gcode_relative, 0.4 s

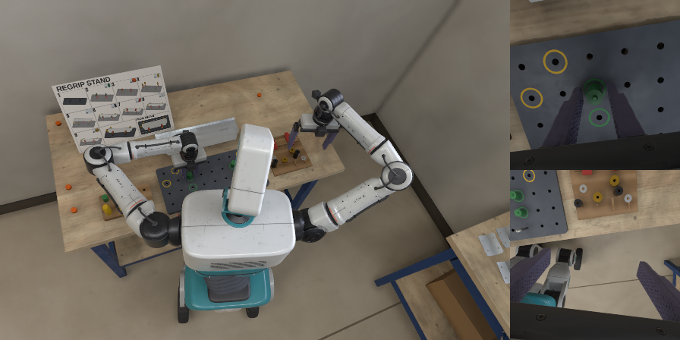R 372 -292 294, 0 0 -100, 0 -100 0, 128. L 389 151 22, 0 0 -100, 28 -96 0, 36. Base. Camera -295 123 1328, 47 -17 -87, -8 -99 15

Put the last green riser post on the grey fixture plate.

T2 G91 G1 X-0.4 Y-0.2 Z15.6
